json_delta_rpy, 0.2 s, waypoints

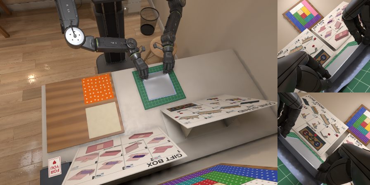R 526 113 882, 54 15 -83, 80 21 56, 0, tips 13 32 105, 17 42 106, 3 42 106, -10 39 102, -23 40 92. L 518 237 882, 54 -14 -83, -80 21 -56, 0, tips 13 -33 105, 19 -44 106, 2 -42 106, -11 -39 102, -24 -40 92. Base. Camera 924 -90 1633, -37 16 -91, 26 96 6

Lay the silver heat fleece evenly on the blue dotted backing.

{"right": {"position": {"x": 0.2, "y": 0.3, "z": 2.2}, "thumb": {"thumb_x": 0.0, "thumb_y": 11.0, "thumb_z": -4.0}, "index": {"index_x": 0.0, "index_y": -5.0, "index_z": -2.0}, "middle": {"middle_x": 0.0, "middle_y": -1.0, "middle_z": -2.0}, "ring": {"ring_x": -1.0, "ring_y": 4.0, "ring_z": 1.0}, "little": {"little_x": -1.0, "little_y": 4.0, "little_z": 1.0}}, "left": {"position": {"x": 0.2, "y": 0.3, "z": 2.1}, "thumb": {"thumb_x": 0.0, "thumb_y": -10.0, "thumb_z": -4.0}, "index": {"index_x": -2.0, "index_y": 5.0, "index_z": -2.0}, "middle": {"middle_x": 1.0, "middle_y": 1.0, "middle_z": -2.0}, "ring": {"ring_x": 0.0, "ring_y": -4.0, "ring_z": 0.0}, "little": {"little_x": -1.0, "little_y": -4.0, "little_z": 0.0}}, "base": {"forward": 0.0, "left": 0.1, "turn_left": 0.0}}
